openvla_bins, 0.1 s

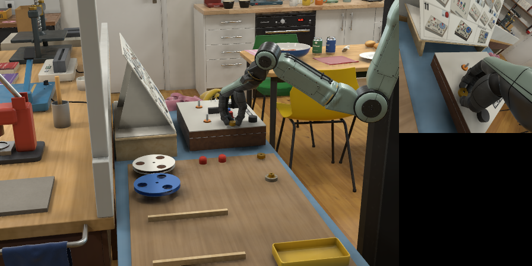R 113 -42 1769, 2 94 33, -71 -22 67, 15, tips 14 39 148, 32 73 150, 8 73 149, -13 49 76. Base. Camera 656, -2 -94 -34

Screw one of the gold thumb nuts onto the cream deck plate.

128 128 128 129 153 137 1 129 128 129 128 128 128 128 128 128 128 128 128 128 128 128
